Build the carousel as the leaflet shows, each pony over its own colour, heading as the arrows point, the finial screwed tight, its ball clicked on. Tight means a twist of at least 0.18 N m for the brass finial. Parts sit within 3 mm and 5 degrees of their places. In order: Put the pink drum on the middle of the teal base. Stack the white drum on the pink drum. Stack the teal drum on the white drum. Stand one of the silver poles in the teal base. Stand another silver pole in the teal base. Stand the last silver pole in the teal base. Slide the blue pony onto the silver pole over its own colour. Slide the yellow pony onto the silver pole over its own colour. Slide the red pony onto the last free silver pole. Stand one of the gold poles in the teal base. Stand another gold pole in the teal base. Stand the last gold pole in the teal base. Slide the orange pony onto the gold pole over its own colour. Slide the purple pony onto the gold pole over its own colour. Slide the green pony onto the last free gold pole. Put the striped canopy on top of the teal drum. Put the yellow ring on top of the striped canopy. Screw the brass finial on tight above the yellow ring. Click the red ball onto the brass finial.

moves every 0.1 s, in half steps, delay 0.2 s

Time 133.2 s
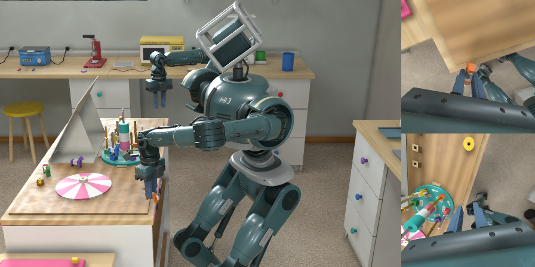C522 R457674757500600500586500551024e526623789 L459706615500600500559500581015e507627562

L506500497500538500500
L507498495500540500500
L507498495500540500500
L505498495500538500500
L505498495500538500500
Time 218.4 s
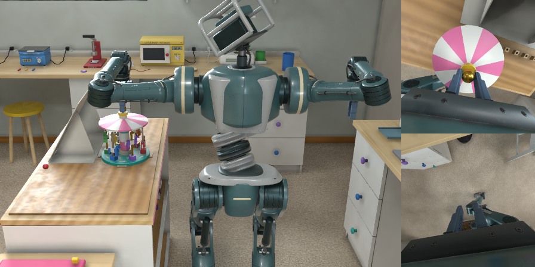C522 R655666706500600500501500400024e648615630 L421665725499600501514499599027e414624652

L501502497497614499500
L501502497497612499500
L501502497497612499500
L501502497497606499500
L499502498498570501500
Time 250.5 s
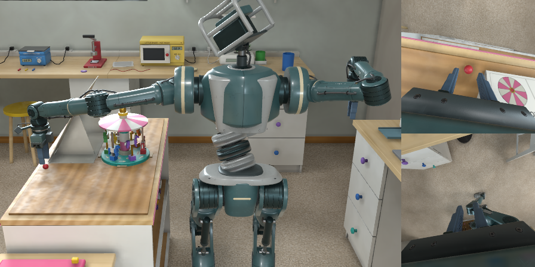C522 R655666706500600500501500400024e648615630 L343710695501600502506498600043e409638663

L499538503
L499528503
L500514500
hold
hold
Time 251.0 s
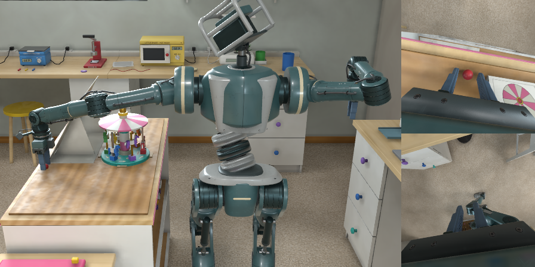C522 R655666706500600500501500400024e648615630 L343717696500600501505499600043e409640666

L500500500500500500469
hold
L500502500
hold
hold
hold
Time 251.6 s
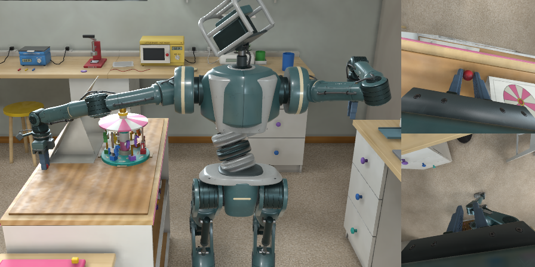C522 R655666706500600500501500400024e648615630 L343718696500600501505499600023e409640666

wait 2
L502482499
L506462499
L522440493e517488452
L542428488500498500500e524480433
L562422478e537474416
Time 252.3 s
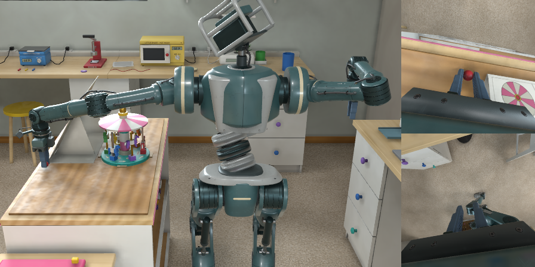C522 R654666706500600500501500400024e648615630 L344712696500600501505499600022e410638661

L577426475e545470413
L587432474e549476417
L594438476501498497500e556478424
L597444482e555480433
L601448488501498497500e552482444
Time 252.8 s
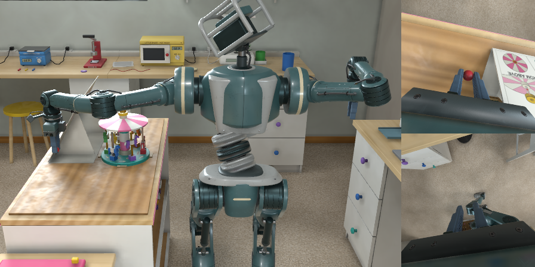C522 R655666706501600500501500400024e648615630 L362693690499600501504499600022e422631640

L600446498e547482454
L601446510e542484462
L596444525501498497500e527482479
L593446539e512484493
L585444553
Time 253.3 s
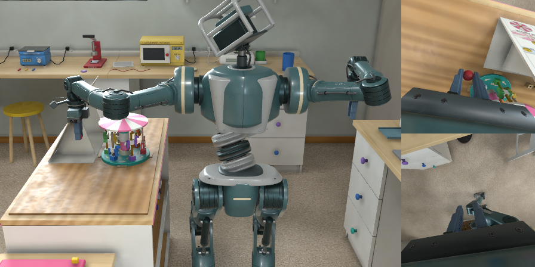C522 R655666706500600500501500400024e648615630 L388679689499600501503499600022e434626628

L577446563
L572450573501498497500
L567452581
L560456585
L554460582
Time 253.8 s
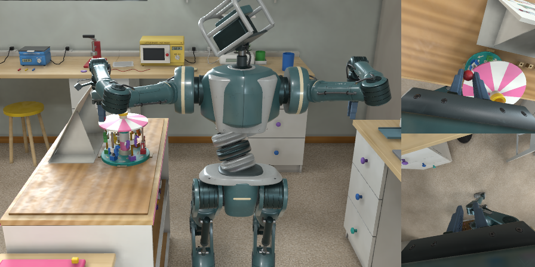C522 R655666706501600500501500400024e648615630 L408664704499600501501499600022e428621634

L544468574500498500500e456472565
L537476562e466472559
L526490545e477484543
L515498528
L506502513
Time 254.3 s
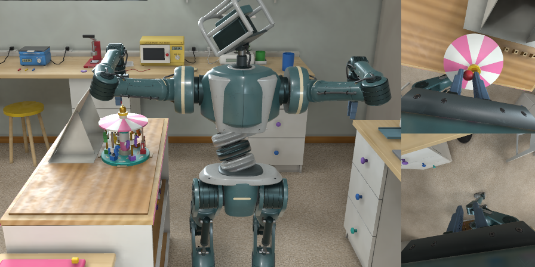C522 R655666706500600500501500400024e648615630 L420655723499600500500500600022e417615650

hold
hold
L500500500
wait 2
L502508499501500497500
L501514497
L499516498
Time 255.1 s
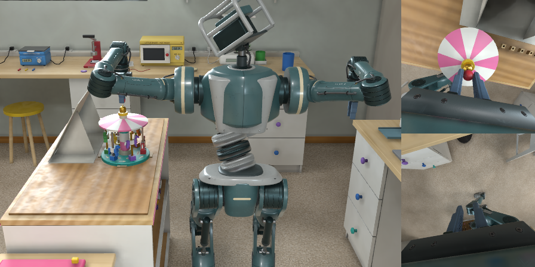C522 R655666706500600500501500400024e648615630 L422656725500600501500499600022e416615651

L500516500
L500518500
L500516500
L500512500
L502512499
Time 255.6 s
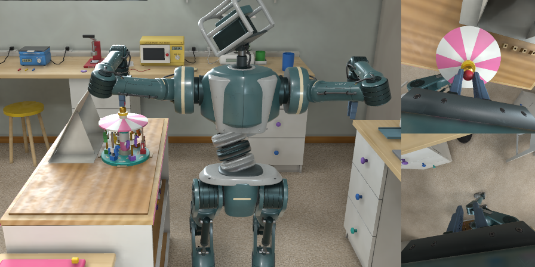C522 R655666706500600500501500400024e648615630 L421660725500600501500499600022e417615650

hold
hold
L502508499
L502504499
L502502499
L502500499
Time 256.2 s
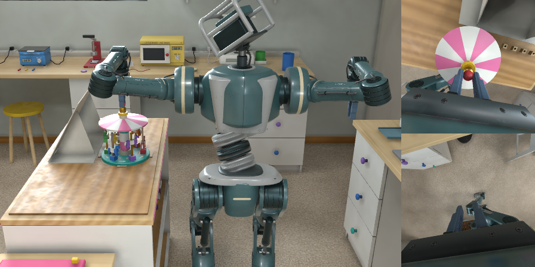C522 R654666706500600500501500400024e648615630 L421660725500600501500499600022e417615650

hold
hold
L502498499
hold
hold
L500498500500500500513
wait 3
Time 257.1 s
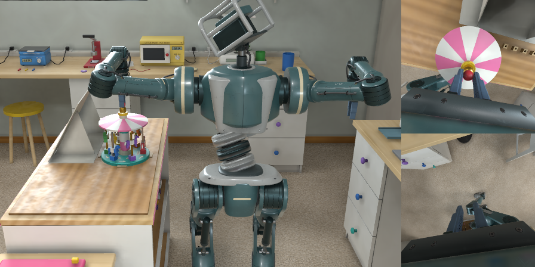C522 R655666706500600500501500400024e648615630 L422660725500600501500499600032e417615650

L500490500
L500474500
L502462503
L503460508500496504500e500478514
L510474524500490512500e494470532
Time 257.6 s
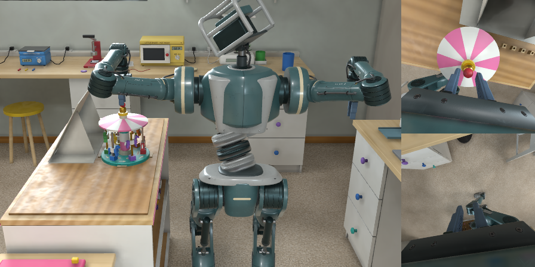C522 R655666706500600500501500400024e648615630 L422654725500600501500499600035e417615651

L522496550498484520500e477478562
L531520568496480524500
L532536574495478527500
L526536560498480523524
L517522534501488513500
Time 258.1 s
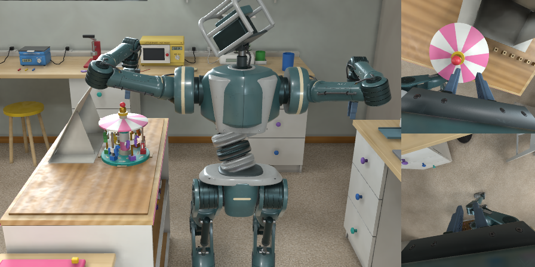C522 R655666706500600500501500400024e648615630 L427655738483599497485500599035e410612670

L508510516500494507500
L505506511
L505508511499498503500
L504508510499496506500
L505508508499496506500
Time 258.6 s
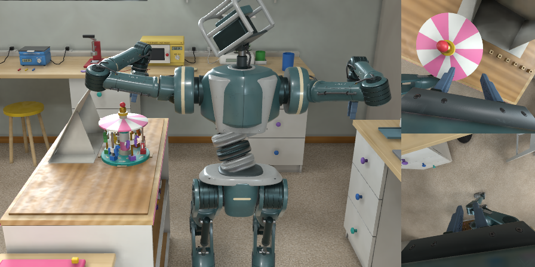C522 R655666706500600500501500400024e648615630 L430659744476597496479499598059e406619682

L505506511499496506500e495520527
L505506511e498520527
L506508510499496503500e498522523
L504508510499496503500e500514519
Re500500500 L503508508499494506500e501496516
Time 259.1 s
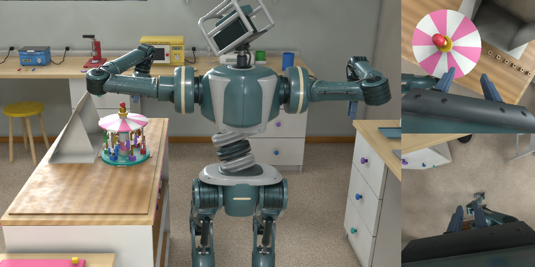C522 R655666706500600500501500400024e648615630 L431661747472596494475499597059e405625689

L504508510499496506500e502484515
L507512515497494507500e507452519
L512520530496490512500e523394537
L519528542496486517500e541372566
L526536552494482520500e559386598
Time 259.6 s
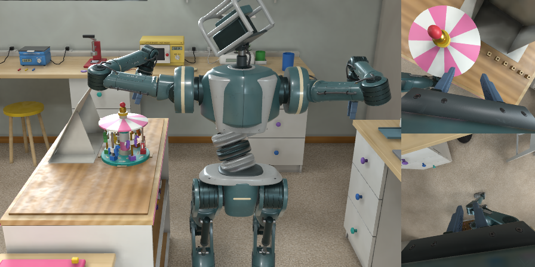C522 R654666706501600500501500400024e648615630 L433664751466594490470499595059e408614695

L529544557491478522500
L529552562489476524500
L532554562489476524500
L528556556489478524500
L522554543489480521500
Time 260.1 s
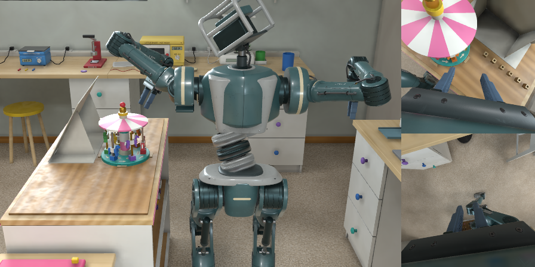C522 R655666706501600500501500400024e648615630 L441676766452584474452500588059e428594727

L514546529491484515500e542542570
L508534516495490510500e517542542
L501524506497494507500e506528520
Le503514508
hold
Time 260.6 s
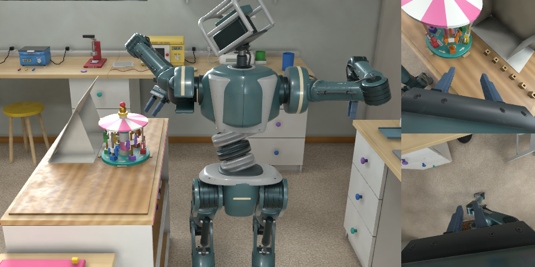C522 R654666706500600500501500400024e648615630 L444687773445574461442499581059e439603744

L499500498
hold
hold
hold
hold
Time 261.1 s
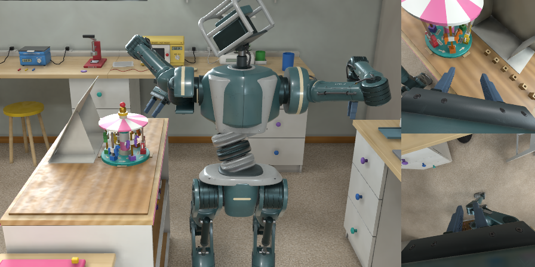C522 R655666706500600500501500400024e648615630 L444687773445574461442499581059e438603744

hold
hold
hold
hold
hold
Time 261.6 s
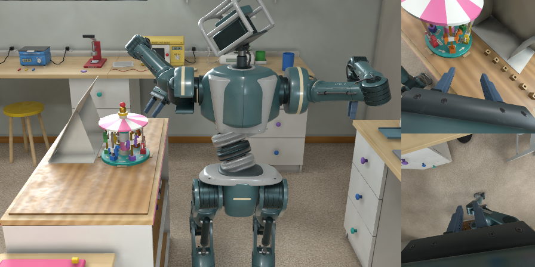C522 R655666706500600500501500400024e648615630 L444687773445574461442499581059e438603744

done
